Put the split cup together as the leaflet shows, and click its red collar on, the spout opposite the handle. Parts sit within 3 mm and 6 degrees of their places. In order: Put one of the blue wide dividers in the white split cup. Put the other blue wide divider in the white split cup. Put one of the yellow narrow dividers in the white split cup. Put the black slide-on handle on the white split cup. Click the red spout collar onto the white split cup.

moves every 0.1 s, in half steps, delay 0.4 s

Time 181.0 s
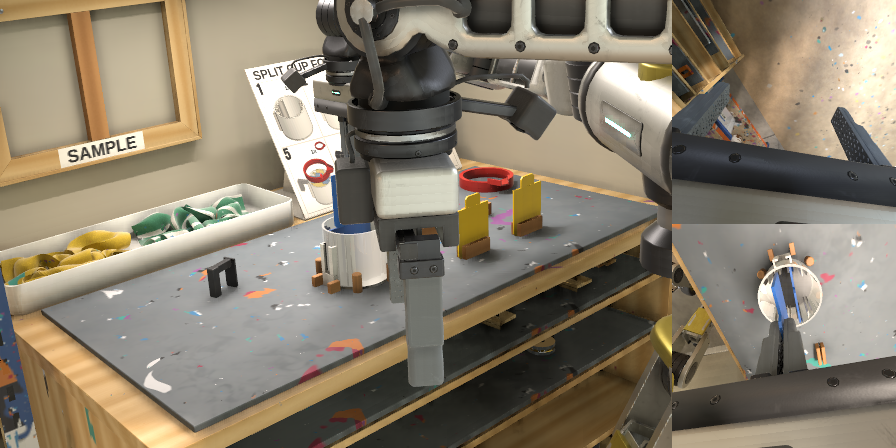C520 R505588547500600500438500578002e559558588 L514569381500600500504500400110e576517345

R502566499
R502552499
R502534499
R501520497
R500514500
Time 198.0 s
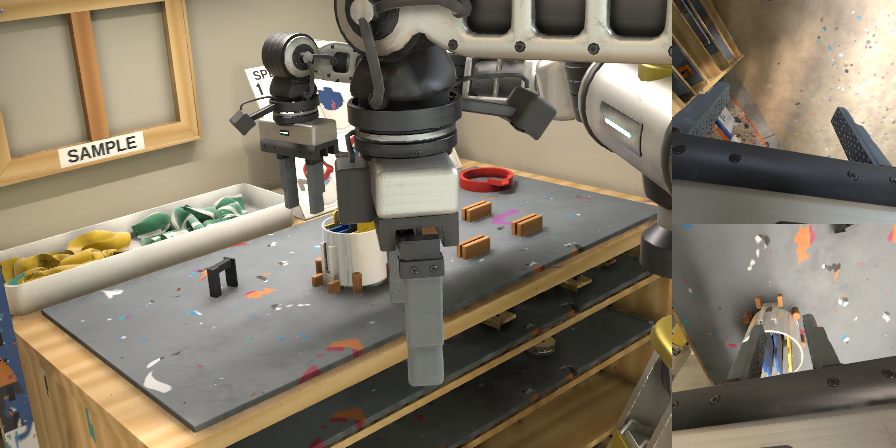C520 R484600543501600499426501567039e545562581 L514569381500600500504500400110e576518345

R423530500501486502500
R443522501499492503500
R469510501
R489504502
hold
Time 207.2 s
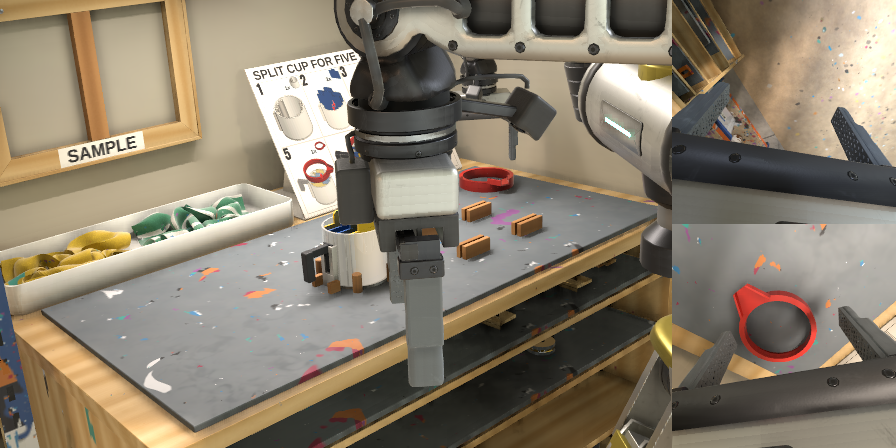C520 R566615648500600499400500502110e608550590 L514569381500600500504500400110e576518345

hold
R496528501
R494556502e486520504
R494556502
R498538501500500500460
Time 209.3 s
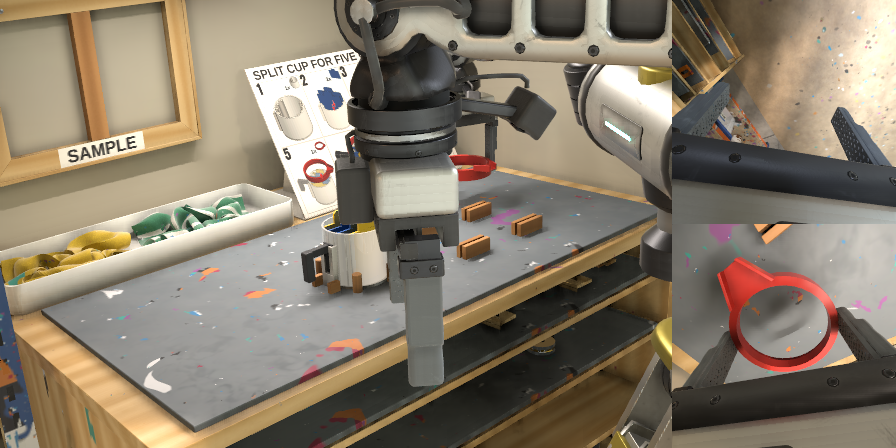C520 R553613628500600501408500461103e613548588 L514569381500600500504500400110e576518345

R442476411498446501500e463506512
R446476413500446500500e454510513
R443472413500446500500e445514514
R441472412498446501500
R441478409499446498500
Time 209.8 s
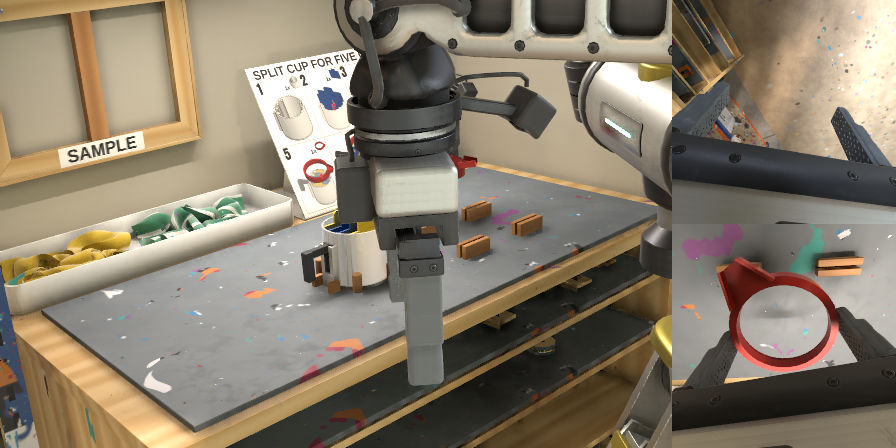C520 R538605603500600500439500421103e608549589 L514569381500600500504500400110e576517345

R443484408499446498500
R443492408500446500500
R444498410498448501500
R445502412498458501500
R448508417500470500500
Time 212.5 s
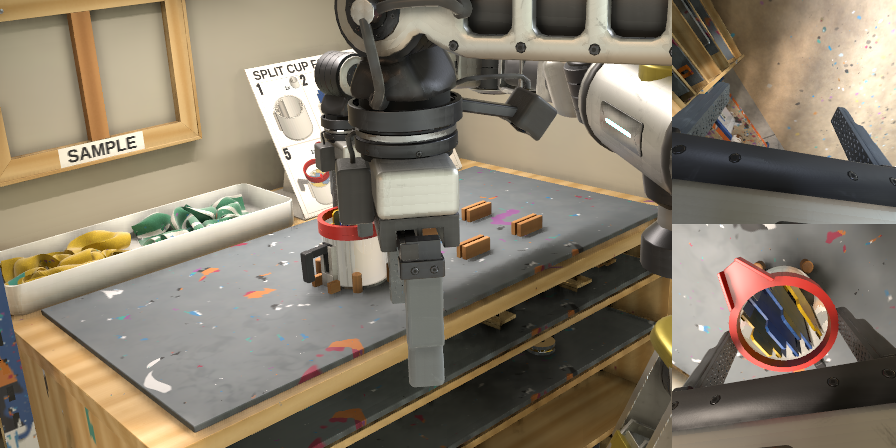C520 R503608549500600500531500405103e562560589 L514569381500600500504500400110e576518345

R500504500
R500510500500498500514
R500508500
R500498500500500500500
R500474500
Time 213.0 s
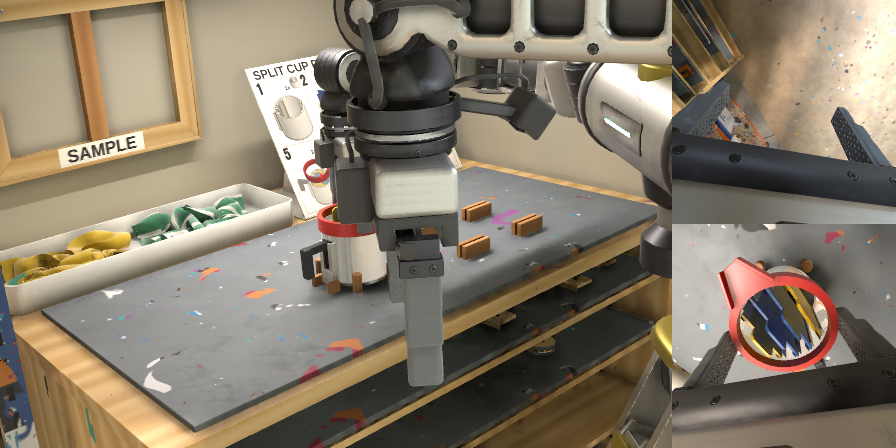C520 R503607549500600500531500405103e562560589 L514569381500600500504500400110e576518345

R502446499
R511426495
R522418493
R539420491
R551428491
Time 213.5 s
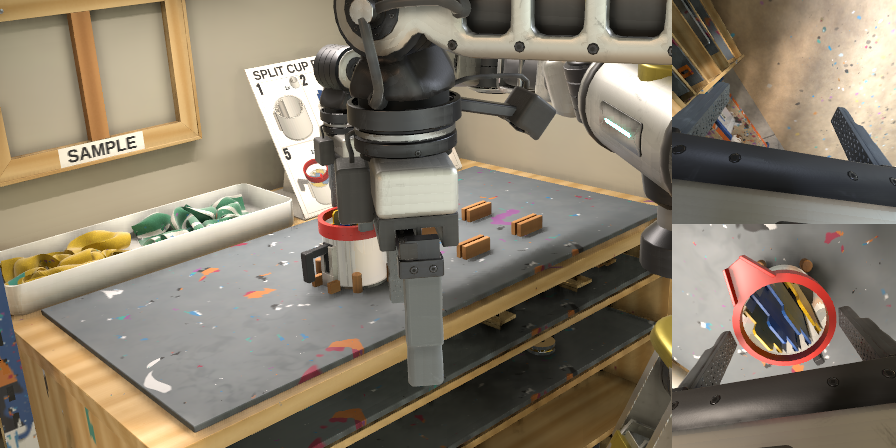C520 R503604549500600500532500405110e562560589 L514569381500600500504500400110e576518345

R549442492
R538458492
R520480494
R506494498
R500500500
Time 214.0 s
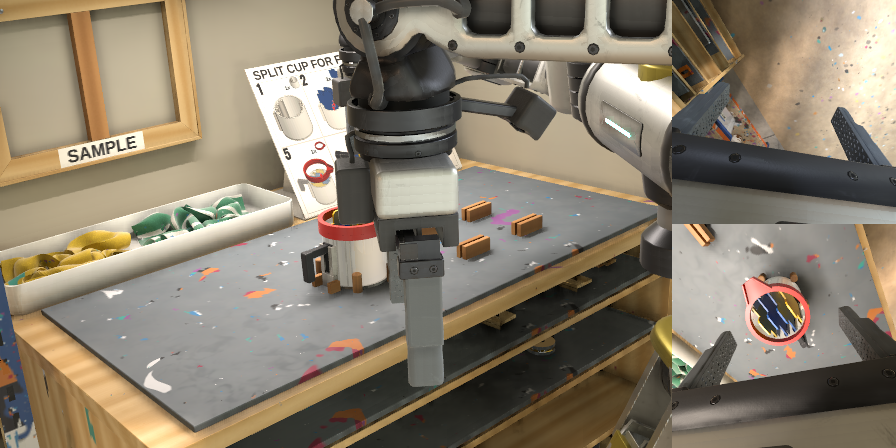C520 R512583547499600500532500405110e563556590 L514569381500600500504500400110e576518345

hold
hold
hold
hold
hold
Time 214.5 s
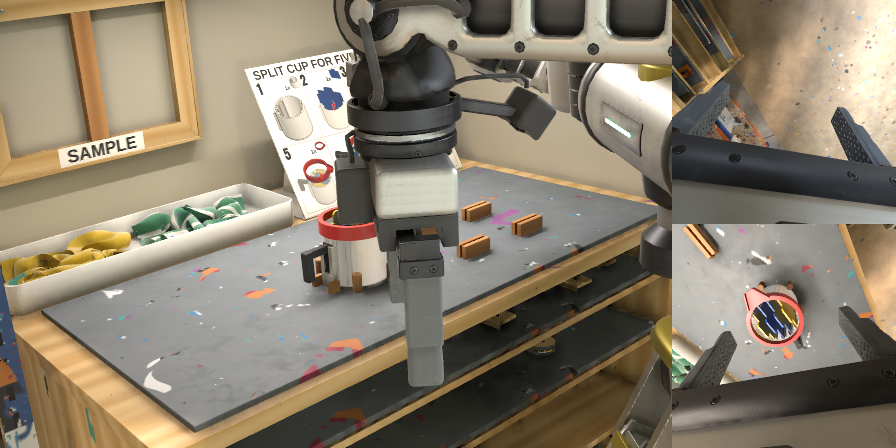C520 R516579546500600500532500405110e564555590 L514569381500600500504500400110e576518345

hold
hold
hold
hold
hold
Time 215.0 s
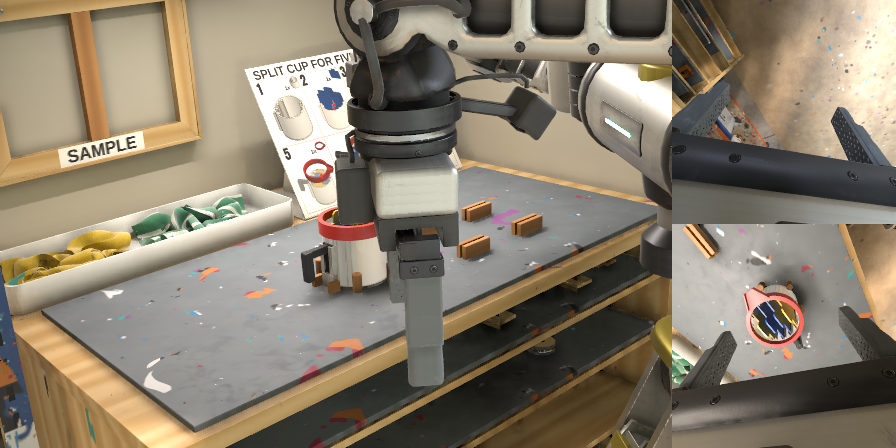C520 R516579546500600500532500405110e564555590 L514569381500600500504500400110e576518345

done
